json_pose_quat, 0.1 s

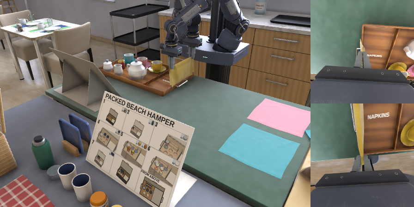R 303 34 157, 1 0 -100, -2 -100 0, 10. L 510 31 157, 0 0 -100, -2 -100 0, 2. Base. Camera 1593 823 711, -65 -56 -51, -63 77 -3
{"right": {"position": [0.303, 0.034, 0.157], "rotation": [0.001, -1.000, 0.011, -0.003], "gripper": 0.010}, "left": {"position": [0.510, 0.031, 0.157], "rotation": [0.000, -1.000, 0.012, 0.001], "gripper": 0.002}, "base": [0.000, 0.000, 0.000]}

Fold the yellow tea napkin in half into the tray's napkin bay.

{"right": {"position": [0.307, 0.009, 0.158], "rotation": [0.001, -1.000, 0.007, -0.002], "gripper": 0.005}, "left": {"position": [0.514, 0.007, 0.158], "rotation": [-0.001, -1.000, 0.012, 0.000], "gripper": 0.000}}
